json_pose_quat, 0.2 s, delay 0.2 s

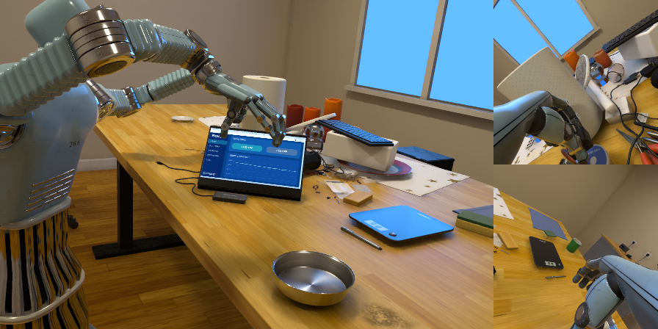R 599 113 217, 0 0 -100, 100 0 0, 108, tips 16 23 126, 25 155 127, 7 155 127, -11 156 122, -28 156 103. L 356 739 133, 1 3 -100, -46 -89 -3, 34, tips 16 -64 127, 25 -114 128, 6 -114 128, -11 -107 122, -28 -109 106. Camera 863 -849 437, -26 92 -28, 95 29 8
{"right": {"position": [0.599, 0.113, 0.217], "rotation": [0.000, -0.707, -0.707, 0.001], "gripper": 0.108, "thumb": [0.016, 0.023, 0.126], "index": [0.025, 0.155, 0.127], "middle": [0.007, 0.155, 0.127], "ring": [-0.011, 0.156, 0.122], "little": [-0.028, 0.156, 0.103]}, "left": {"position": [0.356, 0.739, 0.133], "rotation": [0.015, -0.971, 0.237, -0.003], "gripper": 0.034, "thumb": [0.016, -0.064, 0.127], "index": [0.025, -0.114, 0.128], "middle": [0.006, -0.114, 0.128], "ring": [-0.011, -0.107, 0.122], "little": [-0.028, -0.109, 0.106]}}

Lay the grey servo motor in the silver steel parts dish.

{"right": {"position": [0.599, 0.112, 0.217], "rotation": [0.000, -0.707, -0.707, 0.000]}, "left": {"position": [0.349, 0.724, 0.163], "rotation": [0.014, -0.971, 0.237, -0.002], "gripper": 0.019, "thumb": [0.016, -0.072, 0.126], "index": [0.024, -0.107, 0.127], "middle": [0.006, -0.109, 0.127]}}
